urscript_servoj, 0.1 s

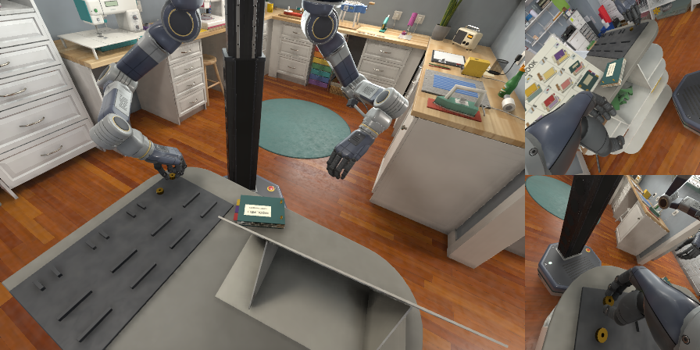R joints 91 50 -96 94 85 -98 -104, 297 -298 47, 0 0 -100, -37 93 0, 13, tips 15 31 125, 24 59 126, 6 59 125, -10 41 57, -22 41 52. L joints 80 44 -82 102 76 -82 -54, 404 230 104, 0 0 -100, -37 93 0, 41, tips 15 -19 124, 21 -75 125, 4 -74 125, -12 -75 121, -28 -76 109. Torso joints 568. Base. Camera 901 -167 597, -70 20 -69, 21 97 7
servoj([1.5954, 0.8759, -1.6756, 1.6439, 1.4888, -1.7103, -1.8210]) # right
rq_move(220) # right
set_thumb([0.015, 0.031, 0.125]) # right
set_index([0.024, 0.059, 0.126]) # right
set_middle([0.006, 0.059, 0.125]) # right
set_ring([-0.010, 0.041, 0.057]) # right
set_little([-0.022, 0.041, 0.052]) # right
servoj([1.4002, 0.7734, -1.4352, 1.7769, 1.3188, -1.4271, -0.9458]) # left
rq_move(147) # left
set_thumb([0.015, -0.019, 0.124]) # left
set_index([0.021, -0.075, 0.125]) # left
set_middle([0.004, -0.074, 0.125]) # left
set_ring([-0.012, -0.075, 0.121]) # left
set_little([-0.028, -0.076, 0.109]) # left
set_torso([0.568])
set_base([0.000, 0.000, 0.0000])

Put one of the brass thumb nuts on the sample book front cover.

servoj([1.5401, 0.8520, -1.6459, 1.6591, 1.4825, -1.6822, -1.7201]) # right
rq_move(255) # right
set_thumb([0.017, 0.049, 0.118]) # right
set_index([0.022, 0.050, 0.122]) # right
set_middle([0.006, 0.051, 0.122]) # right
set_ring([-0.011, 0.041, 0.057]) # right
set_little([-0.021, 0.042, 0.051]) # right
servoj([1.3997, 0.7734, -1.4349, 1.7759, 1.3190, -1.4269, -0.9464]) # left
rq_move(148) # left
set_index([0.021, -0.074, 0.125]) # left
set_base([0.000, 0.000, 0.0004])
